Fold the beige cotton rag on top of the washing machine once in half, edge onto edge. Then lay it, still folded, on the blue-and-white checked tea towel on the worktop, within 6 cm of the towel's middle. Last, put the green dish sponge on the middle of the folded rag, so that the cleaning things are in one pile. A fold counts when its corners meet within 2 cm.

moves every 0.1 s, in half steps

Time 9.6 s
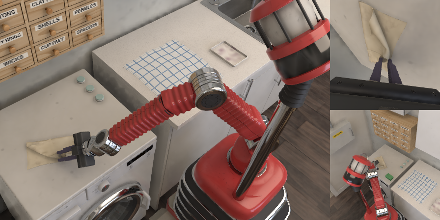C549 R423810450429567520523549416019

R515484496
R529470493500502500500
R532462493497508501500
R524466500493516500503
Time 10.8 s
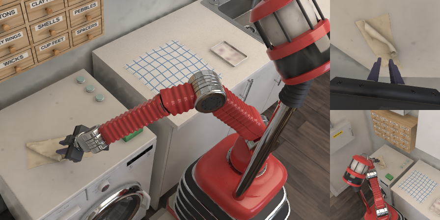C549 R423802455443574535476526406027

R484494516483534500500
R485496514483534500504
R485494514483536500500
R485496514484536499500
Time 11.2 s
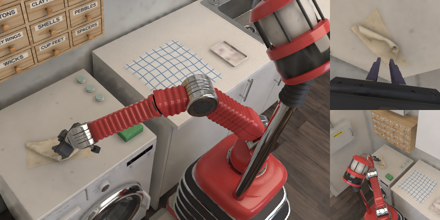C549 R420801458452579538454514413031

R485494514483536500500
R484494513483534500504
R483494515483534500500
R482498516483534500500
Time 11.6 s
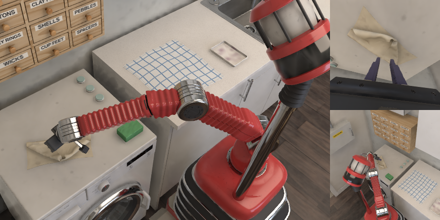C549 R416800461462584539434504425035

R475512519486528500500
R470524523491520499500
R467534523496510499500
R471530521
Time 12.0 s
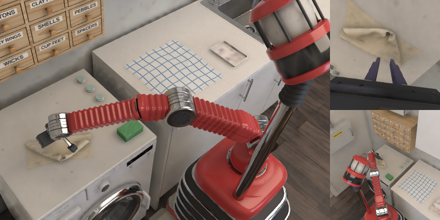C549 R410806466468587538425501434035

R482520512
hold
hold
hold
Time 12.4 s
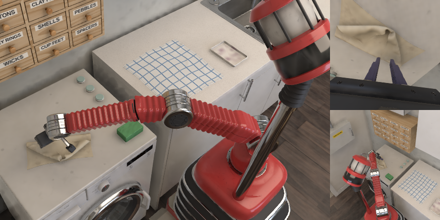C549 R409808467467587538425500434035

R500498500
R499502502
R499508504500502500500
R498508506500504500500
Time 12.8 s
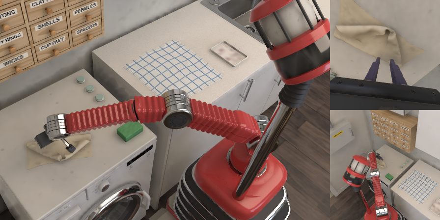C549 R409809467468587538424500435035

R499508504
R499508504502502501500
R501510503
R499508502499502502500
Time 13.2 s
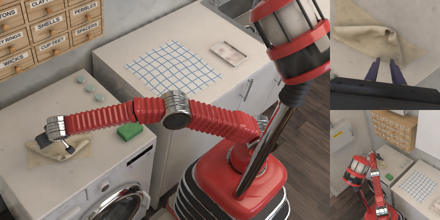C549 R408811468468586539424500436035

R500508500
R502508501500500500500
R501510498
R500510500
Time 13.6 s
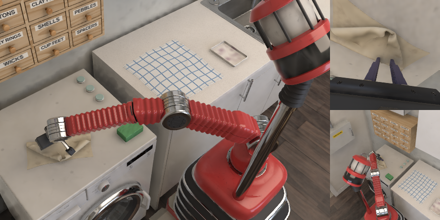C549 R408813468468586539423500436035

R500510500
R502508501
R500498500
hold
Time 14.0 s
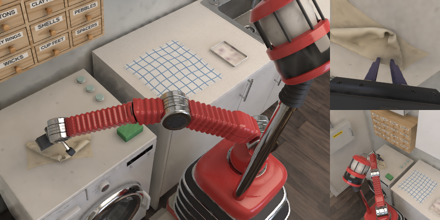C549 R408814468467586539423500436035

R500498500
hold
hold
hold
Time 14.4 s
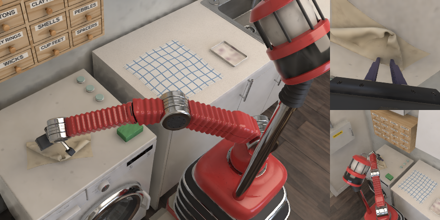C549 R408814468467586539423500436035

hold
hold
R501500498498502499490
R498500496498502499490
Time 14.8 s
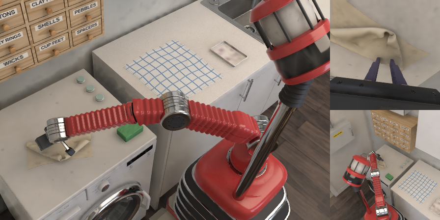C549 R408814468468587538423500436034

R495498497500500500490
R495498494
R495500494500500500490
R493500493500500500490
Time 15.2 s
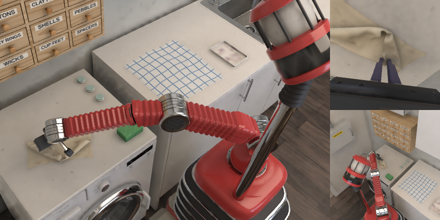C549 R407814467468587538423500436014

R493500495500500500496
hold
hold
hold
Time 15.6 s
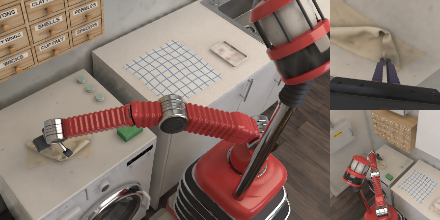C549 R406814467468587538423500436012

R499494497
R498492496501500498494
R498492496501500498494
hold
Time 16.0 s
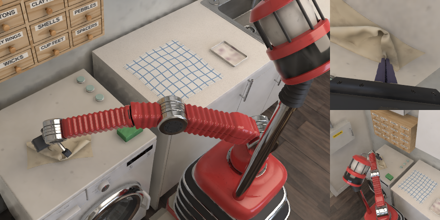C549 R406813466469587539423501436003

hold
R500498500
hold
hold
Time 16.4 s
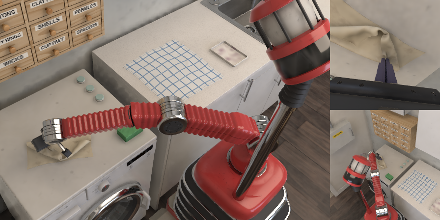C549 R406813466469587539423501436003

hold
hold
hold
hold
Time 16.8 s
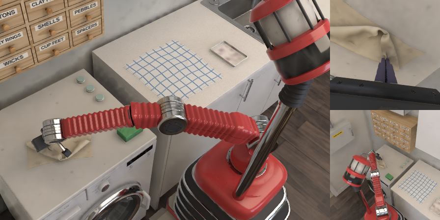C549 R406813466469587539423501436003

hold
hold
hold
hold
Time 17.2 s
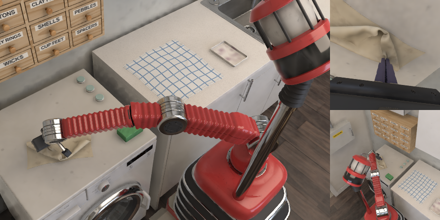C549 R406813466469587539423501436003

hold
hold
hold
hold
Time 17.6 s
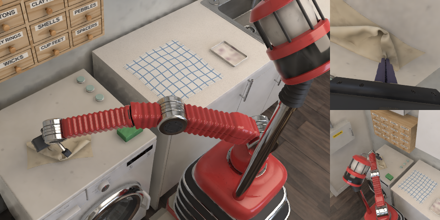C549 R406813466469587539423501436003

hold
hold
hold
hold
